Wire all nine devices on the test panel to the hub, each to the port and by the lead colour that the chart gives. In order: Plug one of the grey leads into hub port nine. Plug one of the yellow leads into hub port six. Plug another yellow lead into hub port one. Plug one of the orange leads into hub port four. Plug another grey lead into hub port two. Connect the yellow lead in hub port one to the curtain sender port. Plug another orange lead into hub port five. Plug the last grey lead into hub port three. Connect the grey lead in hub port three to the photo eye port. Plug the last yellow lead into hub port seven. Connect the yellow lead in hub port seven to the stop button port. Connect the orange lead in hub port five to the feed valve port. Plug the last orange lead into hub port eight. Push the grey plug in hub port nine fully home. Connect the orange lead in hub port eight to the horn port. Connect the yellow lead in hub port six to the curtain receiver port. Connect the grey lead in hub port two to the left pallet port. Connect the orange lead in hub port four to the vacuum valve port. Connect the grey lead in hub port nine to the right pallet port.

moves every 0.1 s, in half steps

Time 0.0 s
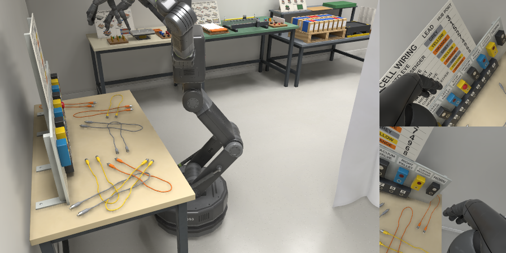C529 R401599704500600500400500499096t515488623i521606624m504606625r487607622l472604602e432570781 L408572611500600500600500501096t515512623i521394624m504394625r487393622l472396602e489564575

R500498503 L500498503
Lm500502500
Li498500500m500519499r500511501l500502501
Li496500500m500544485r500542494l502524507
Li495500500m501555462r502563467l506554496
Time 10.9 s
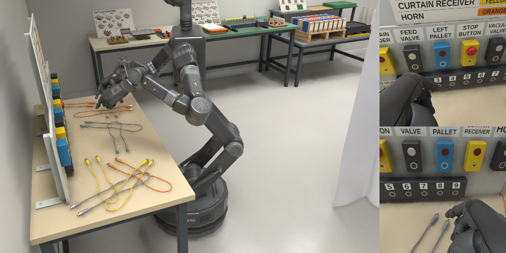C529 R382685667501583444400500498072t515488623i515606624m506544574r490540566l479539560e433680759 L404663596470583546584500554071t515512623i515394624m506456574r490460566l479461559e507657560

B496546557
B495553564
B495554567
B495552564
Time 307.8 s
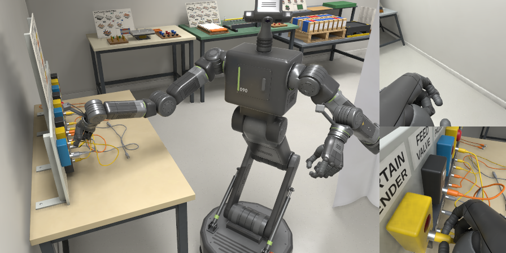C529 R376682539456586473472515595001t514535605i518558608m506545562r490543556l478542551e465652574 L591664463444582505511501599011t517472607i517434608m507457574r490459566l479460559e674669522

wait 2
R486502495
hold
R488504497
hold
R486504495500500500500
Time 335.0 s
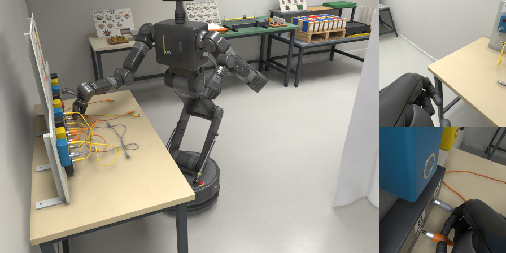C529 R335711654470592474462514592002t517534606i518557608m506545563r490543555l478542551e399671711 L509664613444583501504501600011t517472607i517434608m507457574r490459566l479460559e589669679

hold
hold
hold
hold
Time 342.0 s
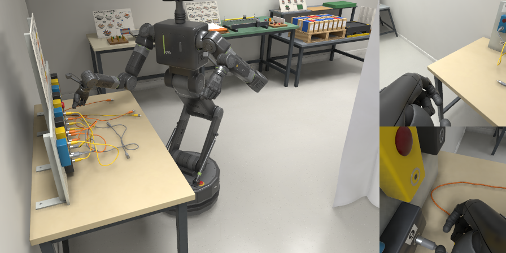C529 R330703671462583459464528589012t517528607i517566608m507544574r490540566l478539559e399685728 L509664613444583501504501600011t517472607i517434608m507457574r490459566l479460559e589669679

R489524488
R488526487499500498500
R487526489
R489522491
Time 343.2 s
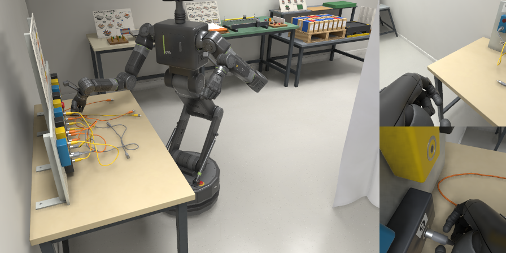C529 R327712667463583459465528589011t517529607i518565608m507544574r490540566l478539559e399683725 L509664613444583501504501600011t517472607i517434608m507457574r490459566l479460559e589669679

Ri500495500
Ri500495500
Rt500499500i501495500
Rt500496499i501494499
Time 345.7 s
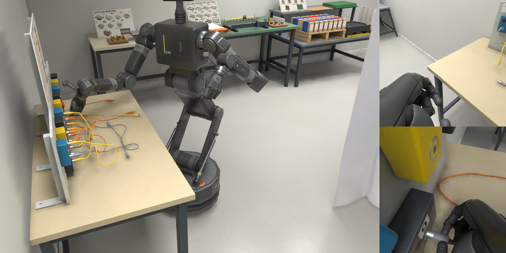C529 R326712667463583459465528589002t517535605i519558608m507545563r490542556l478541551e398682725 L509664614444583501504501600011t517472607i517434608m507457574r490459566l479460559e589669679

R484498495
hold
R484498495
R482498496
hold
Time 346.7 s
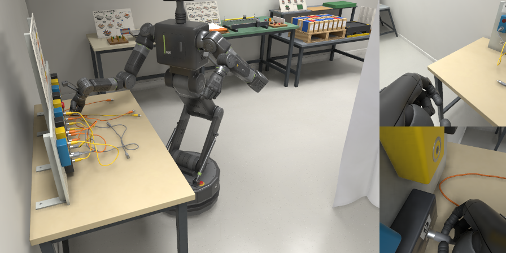C529 R326712666463583459465529589001t515535605i518558608m507545563r490543556l478541551e398682724 L510664614443582501504501600011t517472607i517434608m507457574r490459566l479460559e589669678

R496498501
R501500502
R504500502t503512494i503487492
Rt501504498i501495498
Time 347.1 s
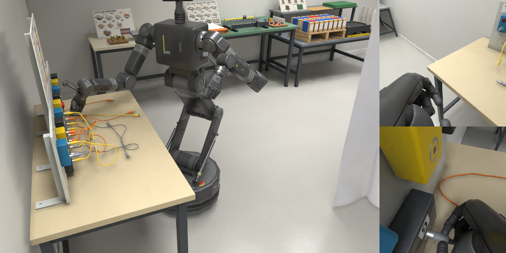C529 R326712667463583459465529589002t517535605i518558608m507545563r490543556l478541551e398683725 L509664613444583501504501600011t517472607i517434608m507457574r490459566l479460559e589669679

R498498501t499500500i500501500
Rt499499500i500501500
R500496503t499497501i500501500
R509478506t500497499i500501499
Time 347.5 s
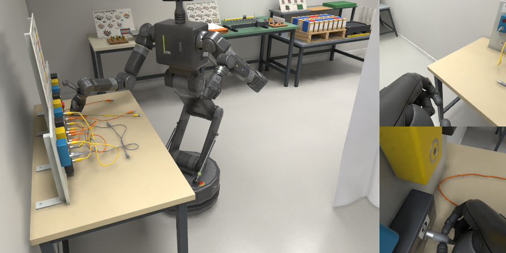C529 R326711667463583459465528589005t516532606i518561609m507545563r490543556l478541551e398683725 L509664613444583501504501600011t517472607i517434608m507457574r490459566l479460559e589669679

R523458511500498500500t499494500i499506499m500499502r500499501l500499501
R544448520501482502500t500495500i499506499m500499505r500500503l501498503
R560454528504464502500t501498501m500498507r500499504l500498505e514536554
R557470528505450504500i500501500m500499507e507538571
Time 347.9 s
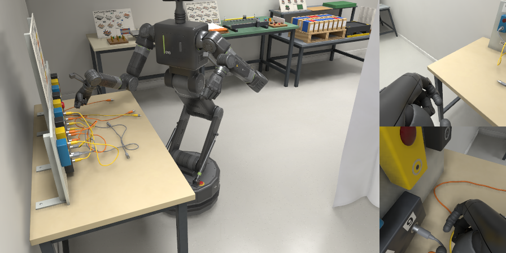C529 R337701671469583454450526582012t516528606i517566607m507543569r490542560l478539555e401687731 L509664613444583501504501600011t517472607i517434608m507457574r490459566l479460559e589669679

R546484523504442505500m500500506r500497504l500500502
R536494518504438505500t501500500r500498504l500501503
R532496514502436503500
R531498512502436503500m500500501r500500502l501500502
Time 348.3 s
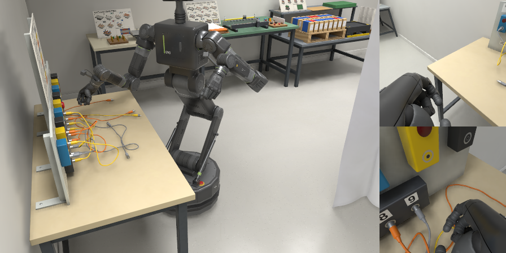C529 R345700674489584446418523553012t517528606i517566607m507543573r490540564l478540558e401693746 L509664614444583501504501600011t517472607i517434608m507457574r490459566l479460559e589669679

R531498512502438506500r500500502l501500501e485508578
R531496512500438507500
R533496511499438506500l500500501
R531498509500438503500
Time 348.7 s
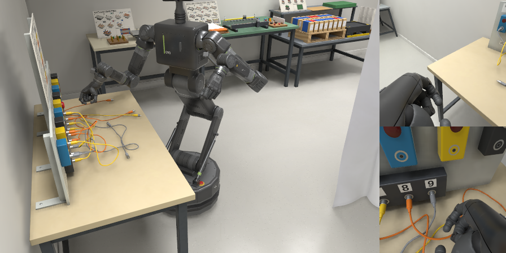C529 R353699676509584447402518512012t517528606i517566607m507543574r490540565l479540559e398694762 L509664614444583501504501600011t517472607i517434608m507457574r490459566l479460559e589669679

R531498509499438506500l500499501
R531498509498438504500
R531498509498438504500
R531498509496438505500e468472558
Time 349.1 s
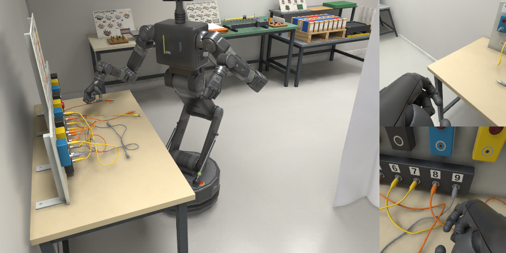C529 R361699678528584454406514468012t517528606i517566607m507543574r490540566l479539560e394691775 L509664614444583501504501600011t517472607i517434608m507457574r490459566l479460559e589669679

R533498508495438504500e467470554
R533500508495438504500
R533498508495438504500
R533500508497438502500
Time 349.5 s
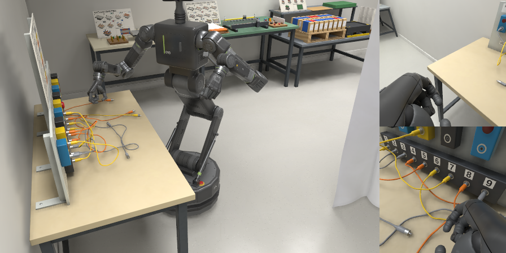C529 R369699681543584468429510430012t517528606i517566607m507543574r490540566l479539560e387685784 L509664614444583501504501600011t517472607i517434608m507457574r490459566l479460559e589669679

R535500507496436501500
R541502509494436499500
R548504512494442499500
R555504514496456501500
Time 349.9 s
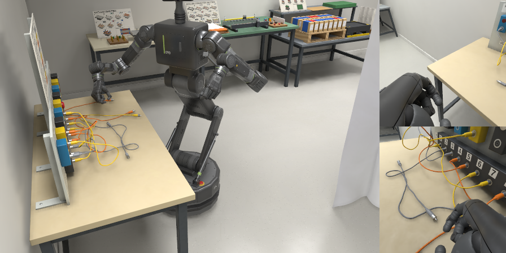C529 R379699684553584486465507407012t517528606i517566607m507543574r490540566l479539560e382680786 L509664614444583501504501600011t517472607i517434608m507457574r490459566l479460559e589669679

R553504516497472500500
R534502510
R512502503500496500500
hold
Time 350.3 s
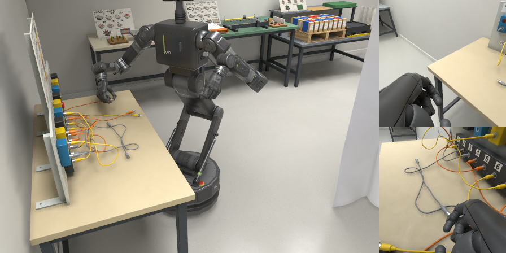C529 R385700686553584490473506404012t517528606i517566607m507543574r490540566l479539560e382680788 L509664614444583501504501600011t517472607i517434608m507457574r490459566l479460559e589669679

hold
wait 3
R498500497
hold
hold
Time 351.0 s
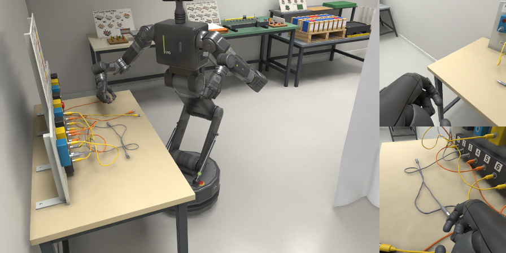C529 R385700686553584490473506404012t517528606i517566607m507543574r490540566l479539560e382680787 L509664614444583501504501600011t517472607i517434608m507457574r490459566l479460559e589669679

hold
B496498497
B486493487
R500498503 B472487474
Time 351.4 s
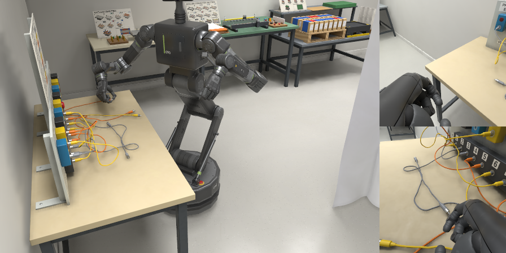C529 R384700691553584489471507405012t517528606i517566607m507543574r490540566l479539560e383680791 L506665615444583503506500600011t517472607i517434608m507457574r490459566l479460559e588669680

B459481462
B450477455
B447476453
B451478455
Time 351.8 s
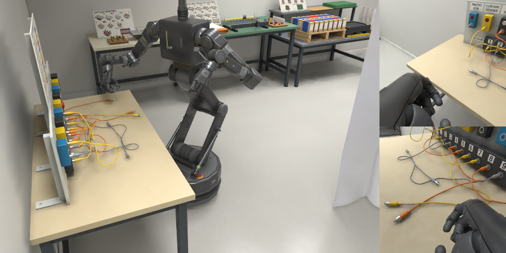C529 R383700728551584482459506409012t517528606i517566607m507543574r490540566l479539560e394680824 L494663638444583509519502598011t517472607i517434608m507457574r490459566l479460559e584669688

B460482462
B473487474
B487494488
hold
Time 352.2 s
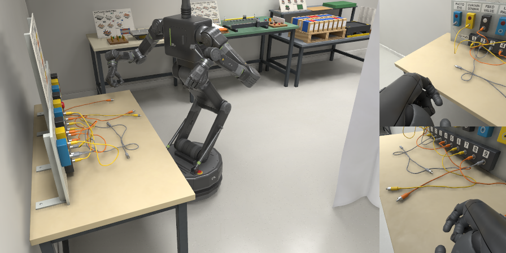C529 R384700745550584478453505412012t517528606i517566607m507543574r490540566l479539560e402680843 L489664648445583513525501597011t517472607i517434608m507457574r490459566l479460559e581669693

hold
hold
hold
hold
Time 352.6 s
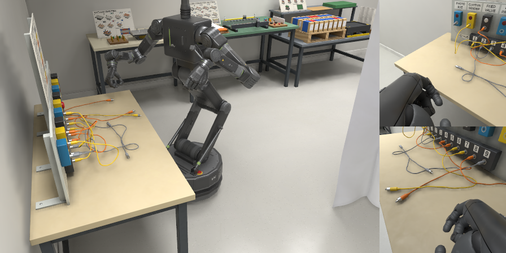C529 R383700744550584479453506412012t517528606i517566607m507543574r490540566l479539560e402680844 L489664647445583513525501597011t517472607i517434608m507457574r490459566l479460559e581669693

hold
hold
hold
R478502494500496500500
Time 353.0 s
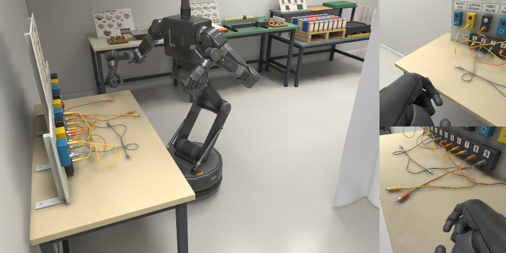C529 R383700744550584479453506412012t517528606i517566607m507543574r490540566l479539560e402680844 L490664647445583513525501597011t517472607i517434608m507457574r490459566l479460559e581669694

R455506489500488500500
R435510486497472500500
R428512483496456501500
R424516481494446499500
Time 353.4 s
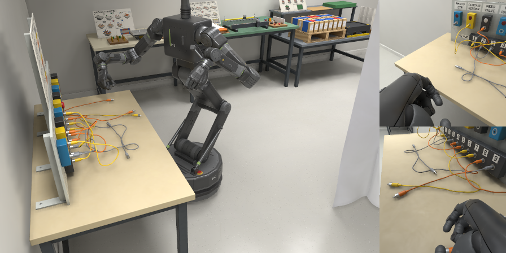C529 R371702741554584489475504403012t517528606i517566607m507543574r490540566l479539560e395678834 L490664647445583513525501597011t517472607i517434608m507457574r490459566l479460559e581669694

R427520479494444499500
R437534482494448499500
R449546485496454501500
R471548491497470500500
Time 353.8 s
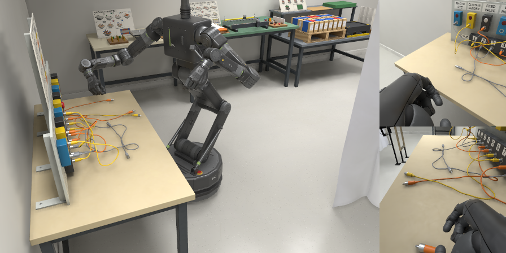C529 R359710738556583506510500401012t517528606i517566607m507543574r490540566l479539560e385672812 L489664647445583513525501597011t517472607i517434608m507457574r490459566l479460559e581669693

R489542495498486501500
R498530501501496502500
hold
hold
hold
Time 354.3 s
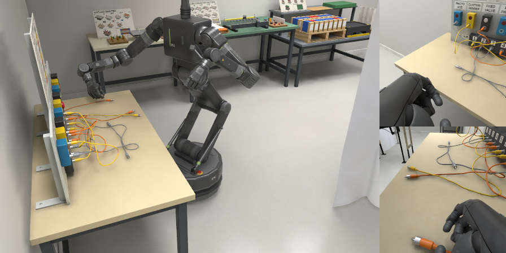C529 R358715738556583508514500401012t517528606i517566607m507543574r490540566l479539560e384671806 L489664647445583513525501597011t517472607i517434608m507457574r490459566l479460559e581669694

hold
hold
R501498502
hold
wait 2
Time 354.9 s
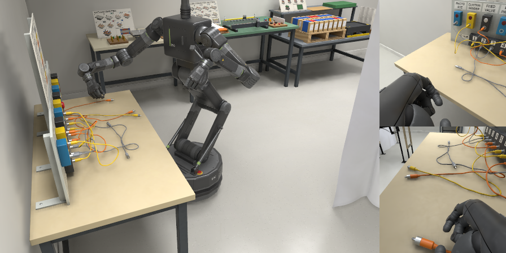C529 R359715738555583508514500401012t517528606i517566607m507543574r490540566l479539560e384671807 L489664647445583513525501597011t517472607i517434608m507457574r490459566l479460559e581669694

R512508503
R525516507
R530524508
R525526507498502501500
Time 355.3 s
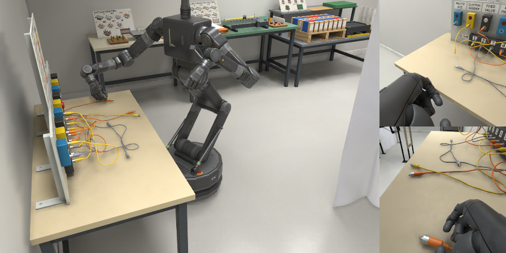C529 R363718739555583508514500401012t517528606i517566607m507543574r490540566l479539560e386674810 L489664647445583513525501597011t517472607i517434608m507457574r490459566l479460559e581669694

R518528504
R510524503
R503518500
R500514500
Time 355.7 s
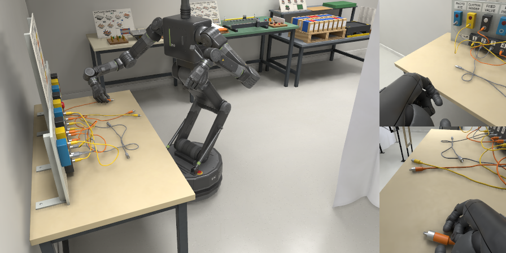C529 R365723739555583507513500401012t517528606i517566607m507543574r490540566l479539560e388676811 L489664647445583513525501597011t517472607i517434608m507457574r490459566l479460559e581669694

R500506500
hold
Rt500503500i500498500
Rt500505500i500495500
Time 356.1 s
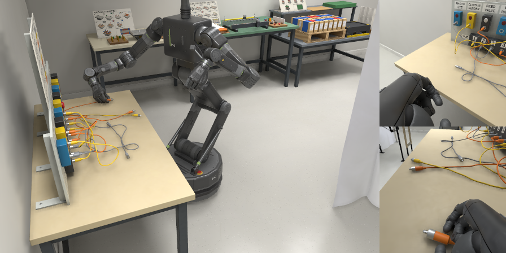C529 R365723739555583507513500401010t517529606i517565608m507543574r490540566l479539560e388676811 L489664647445583513525501597011t517472607i517434608m507457574r490459566l479460559e581669694

hold
Ri501495500
Ri501495500
Ri501495500
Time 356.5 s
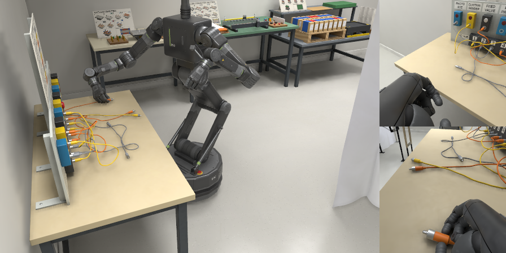C529 R365723739555583507513500401004t517533606i518560608m507543574r490540566l479539560e388676811 L489664647445583513525501597011t517472607i517434608m507457574r490459566l479460559e581669694

Rt501504497i501494497m500500499r500501499l500500499
Rt501512494i502488493m500500497r500500497l501500497
Rt502515493i503486492
Rt501513494i502489494m500500497r500500497l501501497
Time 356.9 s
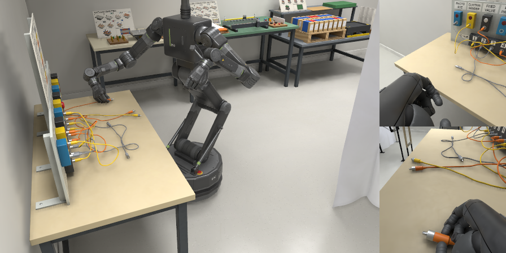C529 R365723739555583507513500401002t517533606i519557607m507543571r490540563l479539557e388676811 L489664647445583513525501597011t517472607i517434608m507457574r490459566l479460559e581669694

Rt501512495i502490495m500500497r500500497l501501497
Rm500500497r500500497
Rt501513494i502488494m500500497r500500497l500500498
R500498500t502512494i502490495m500500497r500501497l500500498
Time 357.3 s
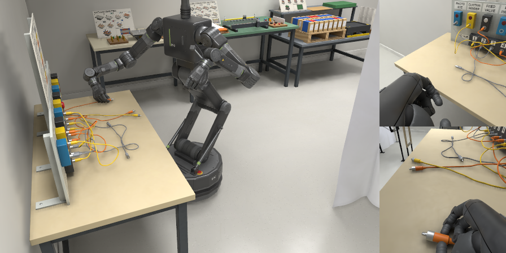C529 R365723739555583507513500401001t517534606i521557607m507543567r490540559l479540554e388676811 L489664647445583513525501597011t517472607i517434608m507457574r490459566l479460559e581669694

R500480500t501509496i500492496m500500497l500500498
R497458500502504499500t501508496m500500497r500501498l500501498
R492434496504520499500r499501498
R490426493508538501500m500501498l500501499
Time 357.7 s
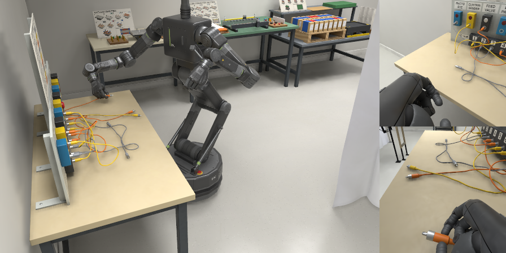C529 R364714738555583504504502400002t517534607i518557607m507544564r490541557l479541552e388676814 L489664647445583513525501597011t517472607i517434608m507457574r490459566l479460559e581669694

R485436489511550502500r499501499l500501499
R479454485513554501500t502510495i502491495m500501499r500502499
R475466483513556498500t502512494i502489494
R475472483512556496500t502514493i502488493
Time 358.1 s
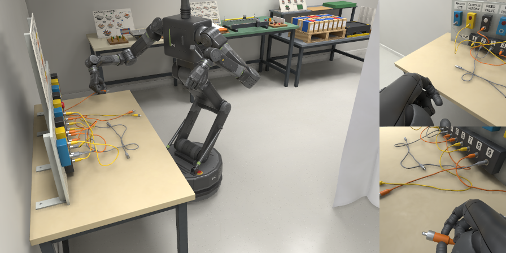C529 R360705735554584491466511407002t517534606i518557607m507545563r490543556l478542551e388675822 L489664647445583513525501597011t517472607i517434608m507457574r490459566l479460559e581669694

R474476484512556496500t502515491i503486492
R477480485512554496500t502517491i502485491
R475480483512554493500t504515492i500487492
R475482483511554492500t504516491i502485491
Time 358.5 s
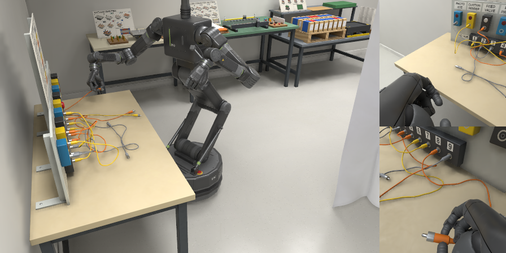C529 R355701731551583477434521428002t516534606i518557607m507545562r490543556l478542551e388675824 L489664647445583513525501597011t517472607i517434608m507457574r490459566l479460559e581669694

R475482483511556492500t505517490
R477482485511556492500t503516491i503486492
R477480482509556491500t503517490i503485491
R477482482507556490500
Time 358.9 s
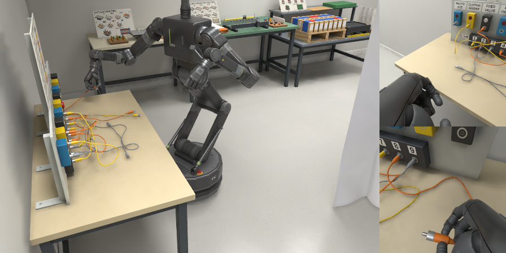C529 R350697728545582465414529457002t517534606i519557607m507545562r490543556l478542551e388675820 L489664647445583513525501597011t517472607i517434608m507457574r490459566l479460559e581669694

R477484482506554488500t503515491i503486492
R477484482508554487500t503511494i502490495
R474482482505556486500t502508496i501493497
R476482480503556488500
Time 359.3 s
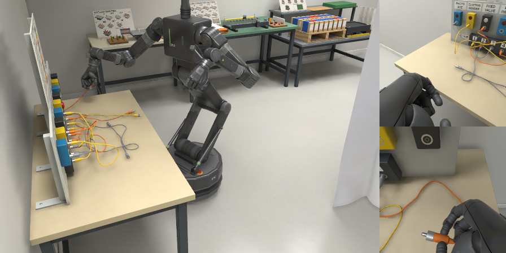C529 R344694723535580451408539499002t517534606i519557608m507545562r490543556l478542551e387675812 L489664647445583513525501597011t517472607i517434608m507457574r490459566l479460559e581669694

R477482482502554486500
R477482482502554486500t502509496i501491496
R477484482501556487500t502508496i502492496
R477484482498556487500t502509495i502491495
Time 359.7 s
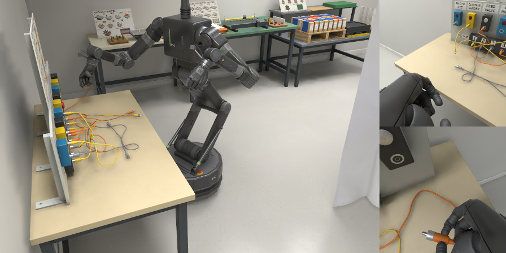C529 R339690718521578441419548534002t517534606i519558608m507545562r490543556l478542551e388674801 L489664647445583513525501597011t517472607i517434608m507457574r490459566l479460559e581669694

R477484482498556487500t502508496i502492496
R477484482496554488500
R479484481496554488500t501509496i501491495
R476484480493556488500t501508496
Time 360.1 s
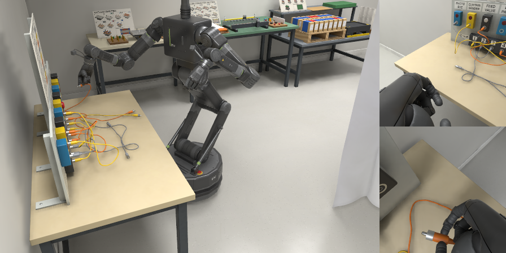C529 R334687714503575434443556560002t517534606i519557608m507545562r490543556l478542551e388672790 L489664647445583513525501597011t517472607i517434608m507457574r490459566l479460559e581669694

R474482477492556489500i501492496
R470482475491554491500t502510495i502490495
R454478467491550491500t501509496i501491495e492452441
R441478464492544493500t501508497e485436442
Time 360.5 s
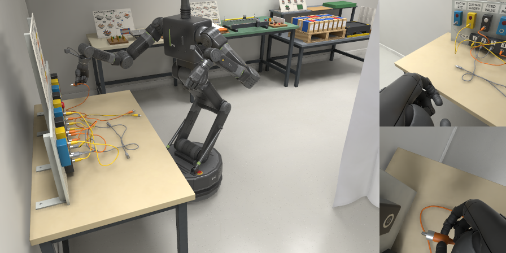C529 R325683708483571432472563573002t517534606i518557608m507545562r490543556l478542551e389666778 L490664647445583513525501597011t517472607i517434608m507457574r490459566l479460559e581669694

R443484470495526496500t501510496i501490495
R457490479497510500500t502512494i502489494
R476494490t502514493i503488493
Rt502515492i503486492
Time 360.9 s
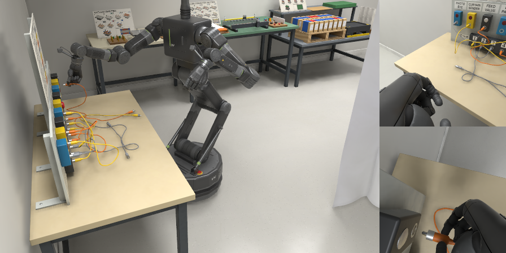C529 R318681703478570432479564574002t517534607i518557608m507545562r490543556l478542551e386655770 L489664647445583513525501597011t517472607i517434608m507457574r490459566l479460559e581669693

Ri503487492
Rt502509495i502491495
R498498504t502508496i502492496
hold
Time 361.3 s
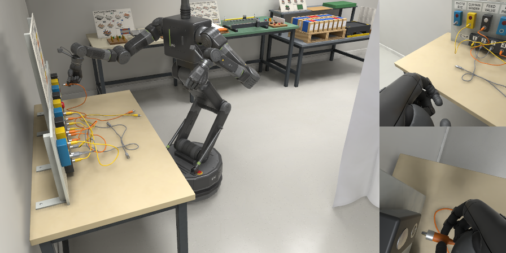C529 R318681703478570432478564574002t518534607i519557608m507545562r490543556l478542551e386655771 L489664647445583513525501597011t517472607i517434608m507457574r490459566l479460559e581669693

R498498504i501492496
R498498504
hold
hold
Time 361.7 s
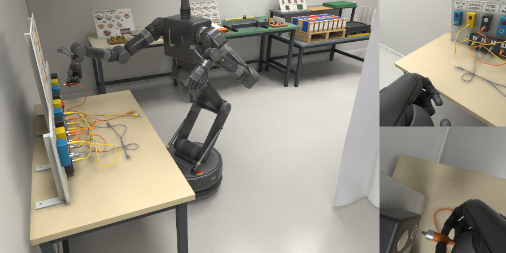C529 R317681704478570432478564574002t518533607i518557608m507545562r490543556l478542551e386655771 L489664647445583513525501597011t517472607i517434608m507457574r490459566l479460559e581669693

hold
R497498500500498500500
R493498498500496500500
R492498496498496501500
R490498497
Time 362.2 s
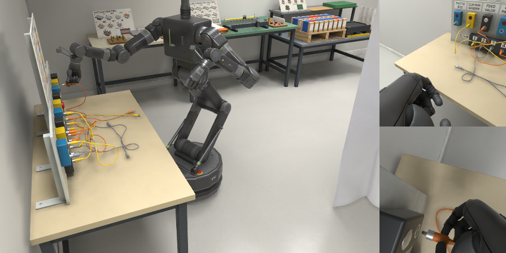C529 R316681703479570432477564573002t518533607i518557608m507545562r490543556l478542551e386654770 L489664647445583513525501597011t517472607i517434608m507457574r490459566l479460559e581669693

R490498497
R490498500
R493498500501500502500
R491498501501502502500
